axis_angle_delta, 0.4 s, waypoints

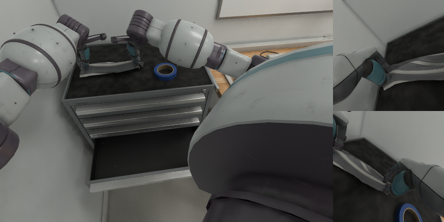R 667 -563 1022, 8 -2 -100, 78 -62 7, 0, tips 24 54 150, 39 66 153, 5 66 152. L 826 -393 1019, 8 5 -100, -93 35 -6, 0, tips 23 -52 151, 30 -71 154, 6 -67 152. Camera 107 -62 1517, 38 -52 -77, -80 -60 0

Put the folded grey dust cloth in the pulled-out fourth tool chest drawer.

right position: 0.1 0.1 0.5; rotation: 0.63 0.67 0.40 0.2; thumb: 0.3 2.7 -1.4; index: -1.1 -2.0 -1.0; middle: 0.1 -0.7 -0.3
left position: 0.0 0.0 0.5; rotation: 0.99 0.01 0.13 0.2; thumb: 0.3 -3.0 -1.5; index: -0.1 2.3 -1.0; middle: 0.1 0.7 -0.4
